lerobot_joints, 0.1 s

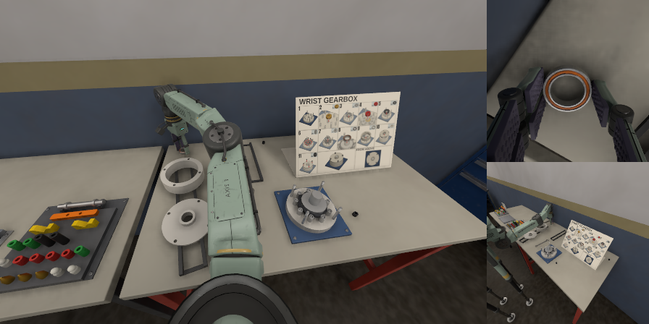R joints 8 101 -96 46 102 -93 89, 886 180 19, 0 0 -100, -77 -63 0, 46. Torso joints 611. Base. Head -8 42. Camera 239 -12 487, 73 -10 -67, -14 -99 0
{"j1.pos": 7.7, "j2.pos": 101.4, "j3.pos": -96.4, "j4.pos": 45.9, "j5.pos": 102.4, "j6.pos": -93.3, "j7.pos": 88.7, "grip.pos": 38, "t1.pos": 610.7, "forward.pos": 0.0, "left.pos": 0.0, "turn_left.pos": 0.0, "pan.pos": -8.0, "tilt.pos": 42.1}

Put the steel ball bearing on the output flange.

{"j1.pos": 7.6, "j2.pos": 101.5, "j3.pos": -96.3, "j4.pos": 45.7, "j5.pos": 102.4, "j6.pos": -93.5, "j7.pos": 88.6, "grip.pos": 30, "t1.pos": 610.7, "forward.pos": 0.0, "left.pos": 0.0, "turn_left.pos": 0.0, "pan.pos": -8.0, "tilt.pos": 42.1}
